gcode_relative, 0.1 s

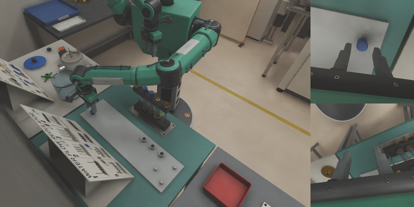R 291 24 251, 0 0 -100, 52 85 0, 44. L 597 -160 52, 1 0 -100, -29 -96 0, 42. Camera 1052 388 826, -60 -26 -75, -42 91 2

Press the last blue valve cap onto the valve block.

T2 G91 G1 X-0.2 Y0.0 Z-3.0
